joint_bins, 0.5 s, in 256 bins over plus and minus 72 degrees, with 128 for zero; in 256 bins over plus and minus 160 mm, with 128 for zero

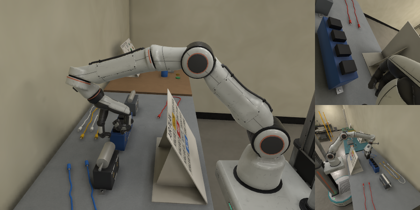R joints 11 40 68 -62 127 90, 597 -178 972, -4 16 -99, -85 -52 -5, 24, tips 24 35 155, 24 98 156, 9 62 105, -14 57 94, -31 56 84. Torso joints 501. Base. Camera 479 699 1509, -5 -91 -41, -100 4 3

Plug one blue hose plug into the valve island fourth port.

119 141 111 118 120 107 44 128 128 128 128 128 128 128 128 128 128 128 128 128 128 128 128 128 128 128
